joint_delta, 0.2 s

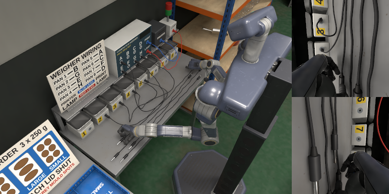R joints 65 -4 -30 96 23 -41 -90, 467 -414 6, 34 -62 -71, 88 48 0, 12, tips 17 27 106, 17 66 108, 6 43 74, -10 40 66, -21 39 60. L joints 87 -12 -53 98 16 -40 -91, 468 375 5, 33 62 -71, -88 47 1, 13, tips 18 -27 106, 17 -67 108, 6 -44 75, -10 -40 66, -21 -39 59. Torso joints 589. Base. Camera -145 917 1236, 42 -53 -74, -79 -62 -1

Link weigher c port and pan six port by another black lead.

R486501463494357543676498t500502499i500498500m500500499r500499500l500500500 L540496416485351540672493t500494498i501505498m500500497r500500497l500500497 B500500500
